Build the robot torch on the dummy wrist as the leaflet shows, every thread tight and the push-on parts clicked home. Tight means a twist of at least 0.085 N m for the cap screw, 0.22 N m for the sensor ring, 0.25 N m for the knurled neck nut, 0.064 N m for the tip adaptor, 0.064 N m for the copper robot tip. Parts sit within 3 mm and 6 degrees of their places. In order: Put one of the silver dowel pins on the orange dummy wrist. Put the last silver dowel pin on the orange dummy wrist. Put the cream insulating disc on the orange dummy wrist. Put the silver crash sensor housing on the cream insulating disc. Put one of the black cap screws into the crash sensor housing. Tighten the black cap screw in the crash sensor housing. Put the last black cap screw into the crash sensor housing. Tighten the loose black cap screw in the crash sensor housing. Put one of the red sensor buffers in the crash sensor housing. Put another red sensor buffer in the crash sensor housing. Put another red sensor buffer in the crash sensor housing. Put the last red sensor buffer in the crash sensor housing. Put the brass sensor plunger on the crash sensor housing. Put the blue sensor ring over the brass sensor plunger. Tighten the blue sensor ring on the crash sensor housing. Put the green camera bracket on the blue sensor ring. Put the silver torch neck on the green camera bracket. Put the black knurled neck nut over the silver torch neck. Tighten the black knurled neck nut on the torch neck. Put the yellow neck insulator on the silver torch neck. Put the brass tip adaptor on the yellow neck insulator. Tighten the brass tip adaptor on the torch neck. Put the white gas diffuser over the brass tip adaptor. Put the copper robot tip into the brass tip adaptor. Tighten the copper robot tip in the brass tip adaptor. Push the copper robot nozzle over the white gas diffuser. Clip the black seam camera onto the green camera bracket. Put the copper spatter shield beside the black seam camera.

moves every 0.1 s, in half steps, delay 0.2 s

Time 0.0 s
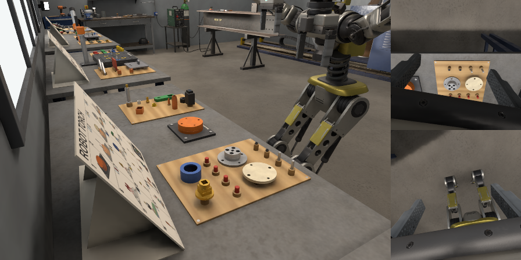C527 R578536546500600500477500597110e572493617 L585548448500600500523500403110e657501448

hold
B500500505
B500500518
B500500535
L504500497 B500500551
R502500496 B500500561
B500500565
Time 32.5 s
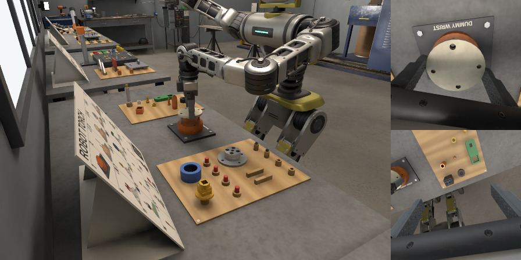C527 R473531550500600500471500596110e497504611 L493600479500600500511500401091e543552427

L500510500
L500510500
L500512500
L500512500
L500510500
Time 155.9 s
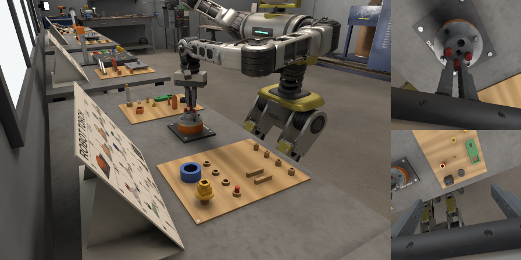C527 R473530550500600500471500596110e497504611 L495595484500600500405500533010e540541427

L500510500
L500506500
hold
hold
L500500500500500500510
L500500500500500500507
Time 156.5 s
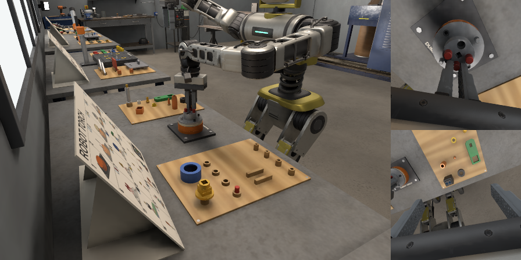C527 R473530550500600500471500596110e497504611 L495597484500600500406500533010e540542428

hold
hold
hold
hold
L500478500
L502458492500500500509
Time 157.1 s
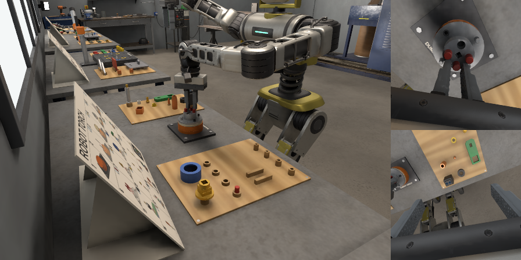C527 R473531550500600500471500596110e497504611 L495597484500600500406500533017e540542428

L512464458
L521482420500502500500e543482444
L528500392
L531508382500502500500
L533512379500504500500
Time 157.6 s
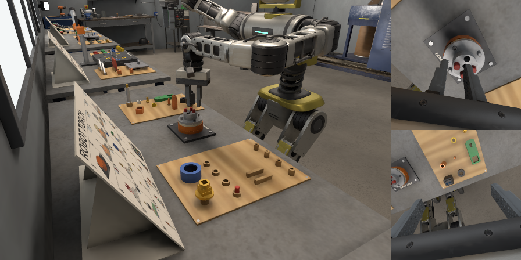C527 R473531550500600500471500596110e497504611 L499590468500600500406500533026e549538416

L532512376498504499500
L532514376
L534512377498502499500e580494459
L534512377500504500500
L531512378500504500500
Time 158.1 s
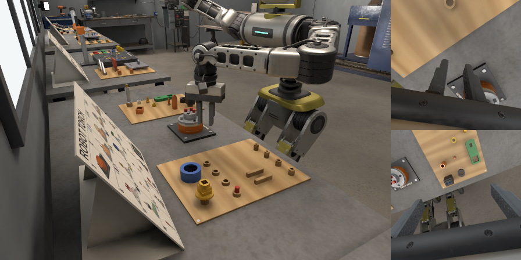C527 R473530550500600500471500596110e497504611 L508594435500600500407500536026e572538401

L531512378
L531512378498502499500
L534512377498504499500
L533512379e538496493
L529518390500502500500e527498497
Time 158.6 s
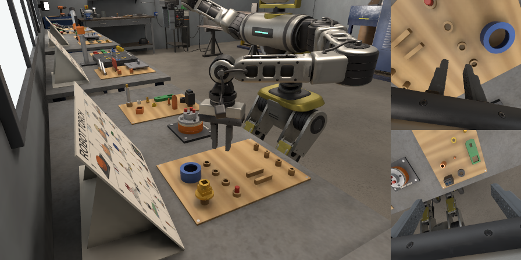C527 R473531550500600500471500596110e497504611 L518597401500600500408500539026e589539397

L523526408e514504499
L514534446e504508500
L505536482
L501524498497502501500
hold
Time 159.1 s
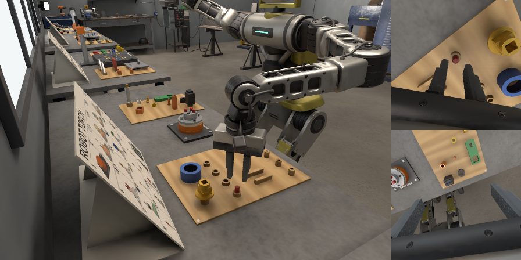C527 R473531550500600500471500596110e497504611 L523604381500600501408500540026e593540396

hold
hold
L497512501
L497526501
L499530502
